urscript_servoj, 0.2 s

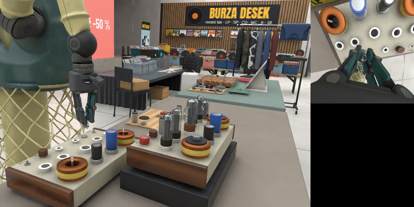R joints 146 23 -18 126 -28 -16 38, 527 -450 160, 0 1 -100, -63 -77 -1, 17. Torso joints 722. Base. Camera 941 -1129 409, -25 94 -25, 96 27 4
servoj([2.5495, 0.4040, -0.3143, 2.2066, -0.4902, -0.2757, 0.6708])
rq_move(217)
set_torso([0.722])
set_base([0.000, 0.000, 0.0000])

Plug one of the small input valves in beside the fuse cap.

servoj([2.5797, 0.4530, -0.3857, 2.2006, -0.5199, -0.2879, 0.6145])
rq_move(255)
